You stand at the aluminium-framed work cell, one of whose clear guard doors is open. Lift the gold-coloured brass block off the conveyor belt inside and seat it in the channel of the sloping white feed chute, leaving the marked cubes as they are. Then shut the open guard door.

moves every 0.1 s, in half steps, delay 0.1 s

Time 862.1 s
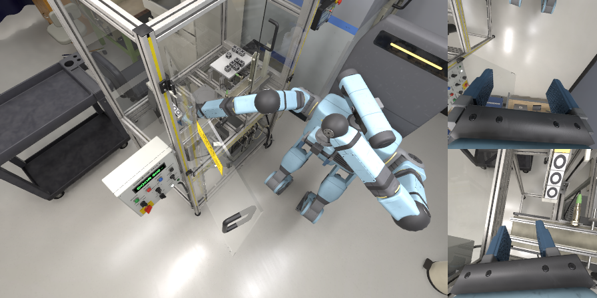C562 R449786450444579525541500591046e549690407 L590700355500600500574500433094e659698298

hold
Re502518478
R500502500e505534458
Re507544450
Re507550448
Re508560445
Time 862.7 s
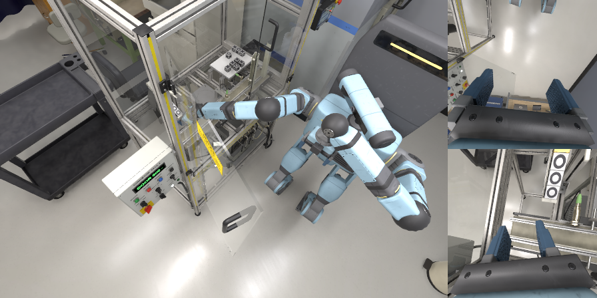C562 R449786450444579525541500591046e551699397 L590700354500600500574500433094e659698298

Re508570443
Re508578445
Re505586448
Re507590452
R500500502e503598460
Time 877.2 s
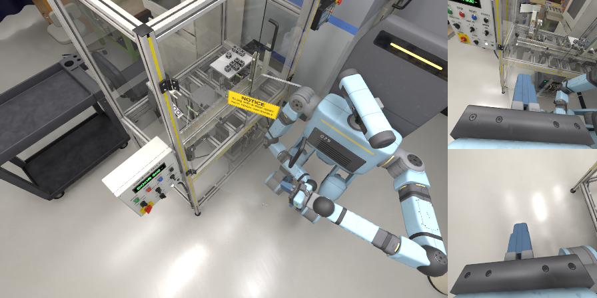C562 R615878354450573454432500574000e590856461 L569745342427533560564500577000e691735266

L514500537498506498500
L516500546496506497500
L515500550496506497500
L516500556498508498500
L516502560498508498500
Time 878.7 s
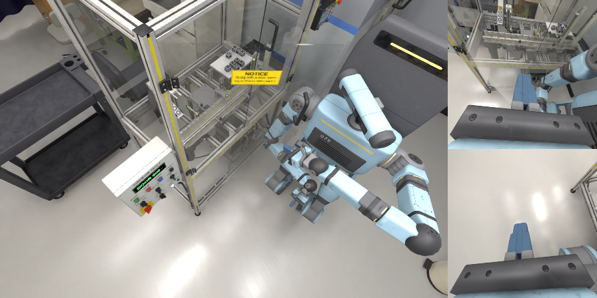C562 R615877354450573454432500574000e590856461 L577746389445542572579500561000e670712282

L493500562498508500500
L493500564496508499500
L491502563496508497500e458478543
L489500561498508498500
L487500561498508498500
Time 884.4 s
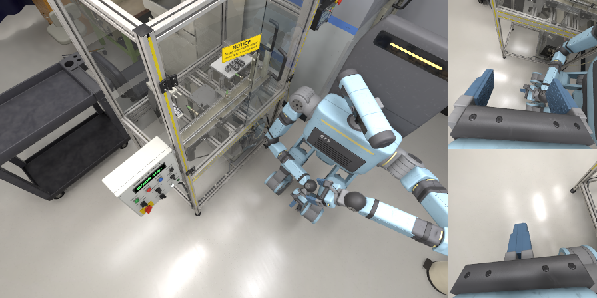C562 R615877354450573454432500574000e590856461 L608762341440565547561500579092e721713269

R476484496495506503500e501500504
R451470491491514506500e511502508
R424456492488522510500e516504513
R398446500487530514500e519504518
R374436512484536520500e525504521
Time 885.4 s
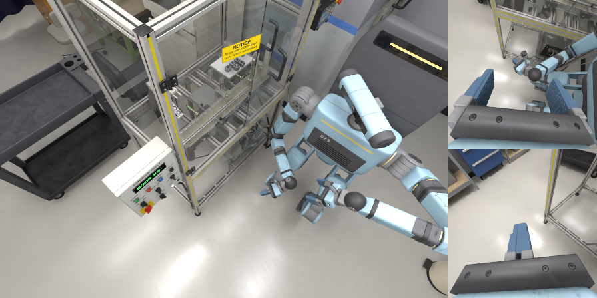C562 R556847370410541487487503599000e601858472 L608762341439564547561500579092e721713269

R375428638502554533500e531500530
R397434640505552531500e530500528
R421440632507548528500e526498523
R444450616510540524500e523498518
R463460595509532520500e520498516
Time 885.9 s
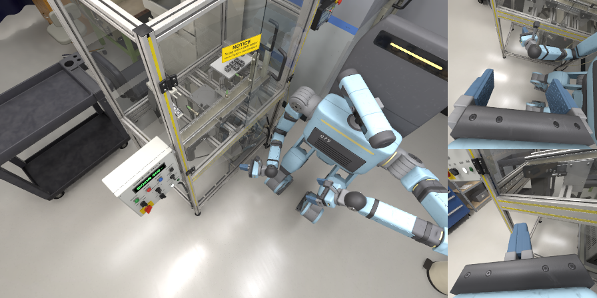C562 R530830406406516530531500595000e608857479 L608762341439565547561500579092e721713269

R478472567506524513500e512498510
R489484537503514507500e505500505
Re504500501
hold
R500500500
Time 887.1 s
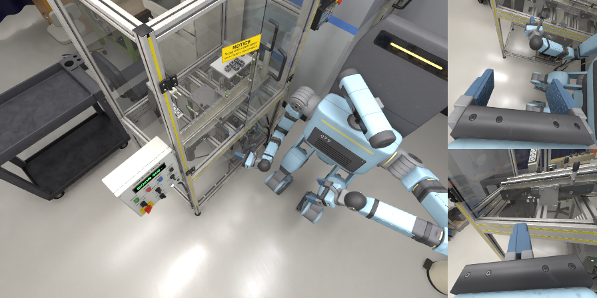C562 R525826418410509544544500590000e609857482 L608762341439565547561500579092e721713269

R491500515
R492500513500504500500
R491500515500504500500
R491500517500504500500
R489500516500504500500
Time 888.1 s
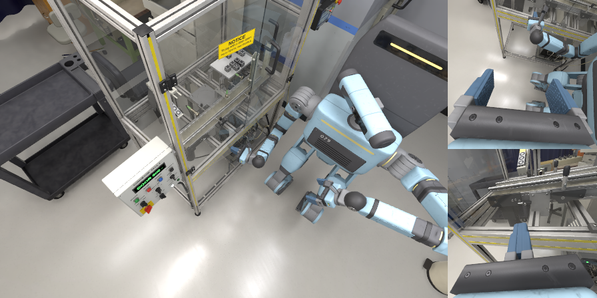C562 R519826428415509552552500586000e607856484 L608762341440565547561500579092e721713269

R485500516500504500500
R487500514500506500500
R488500512
R490500510500502500500
R495500507
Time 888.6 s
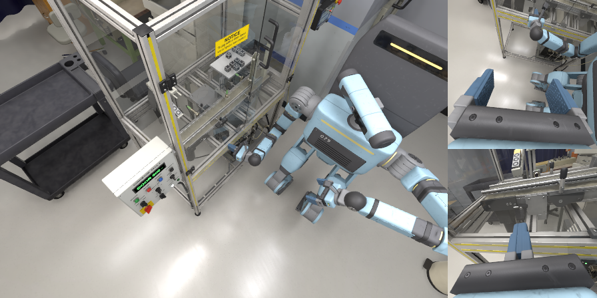C562 R515826432417509555555500583000e606856485 L608762341439565547561500579092e721713269

R497500504
hold
hold
hold
R498500502500502500500
R495500505
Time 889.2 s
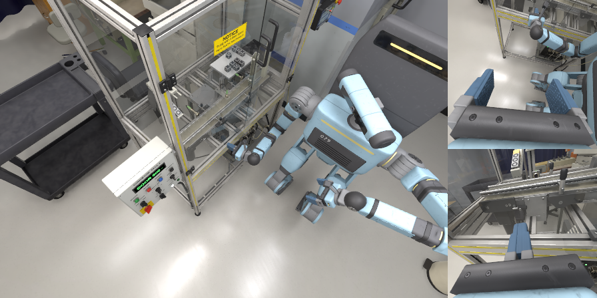C562 R515826433417509555556500583000e606856485 L608762341439565547561500579092e721713269

R493500505
R495500505
R495500507
R493500507e492498509
R493500507e491498506
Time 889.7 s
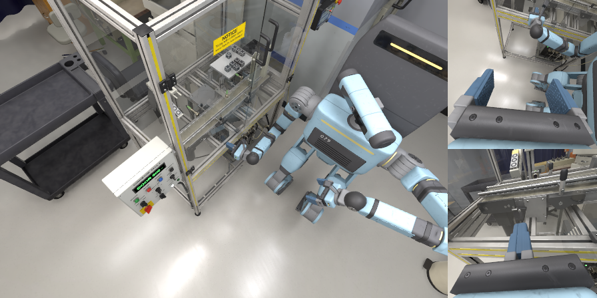C562 R513826434418509556556500583000e605856486 L608762341439565547561500579092e721713269

R493500507e495498505
R493500507e497498504
R495500507e497498504
R495500505e495500503
R493500505e495498503
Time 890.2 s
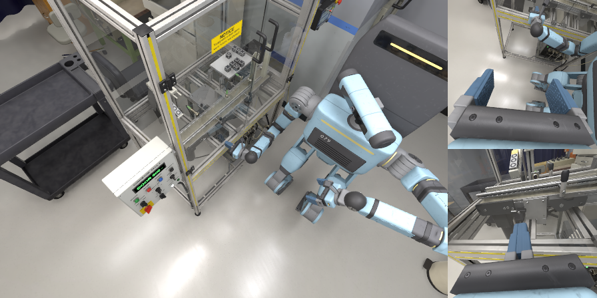C562 R511826436418509556556500583000e604855487 L608762341439565547561500579092e721713269

R493500507
R495500507
R493500507
R493500507
R500500500
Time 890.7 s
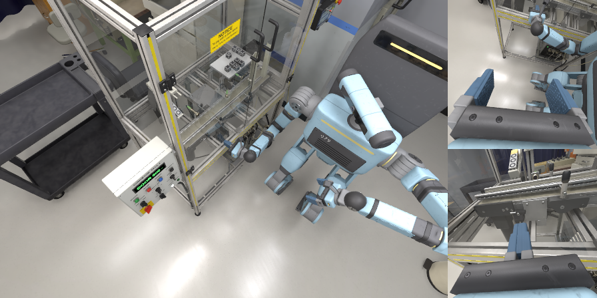C562 R510826438418509556556500583000e603855488 L608762341439564547561500579092e721713269

hold
hold
hold
hold
hold
R508500491500500500514
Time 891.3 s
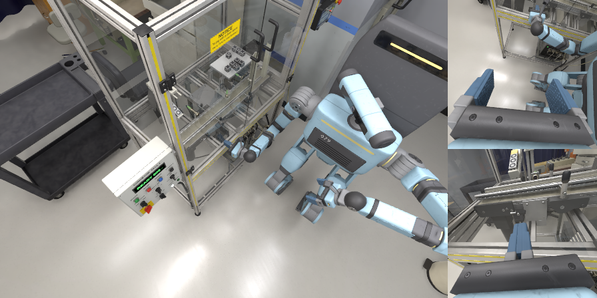C562 R510826438418509556556500583000e604855488 L608762341439565547561500579092e721713269

R518500481500498500523
R528500468498494500500
R536500458498492498526
R544500449498488498500e515504486
R549502440498484498518e514504488
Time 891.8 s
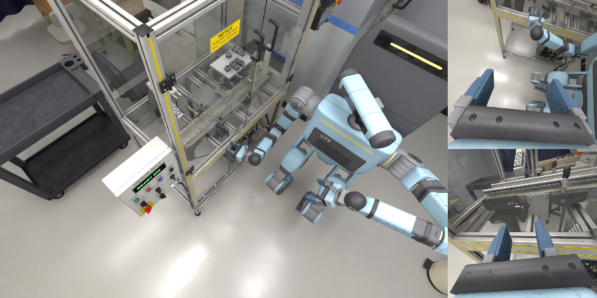C562 R518826428414510550551500586043e607856484 L608762341440565547561500579092e721713269

R546502435498480498500e515504484
R543500431499478496517e513502484
R540500426499474496500e509502483
R536502425499472496511e504502487
R529502430499472496500e498502487
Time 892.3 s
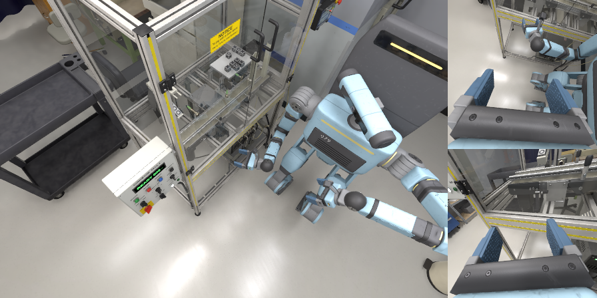C562 R530827408406514530530500595090e611857480 L608762341440565547561500579092e721713269

R521500439499474496505e496502489
R516502454499480496500e495502493
R512502468498484498500
R505500483
hold
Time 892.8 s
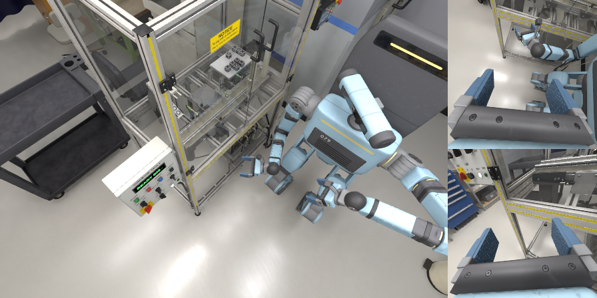C562 R534827397402517514514500599094e610858478 L608762341439565547561500579092e721713269

hold
hold
hold
hold
hold
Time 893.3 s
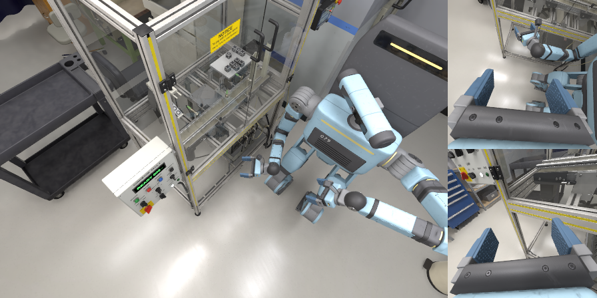C562 R534827397402517514514500599094e610858478 L608762341439565547561500579092e721713269

hold
hold
hold
hold
hold
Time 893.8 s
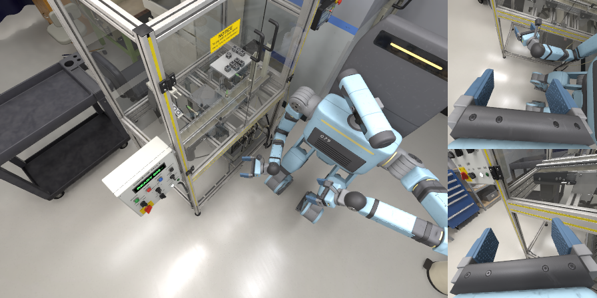C562 R534827397402517514514500599094e610858478 L608762341439565547561500579092e721713269

done
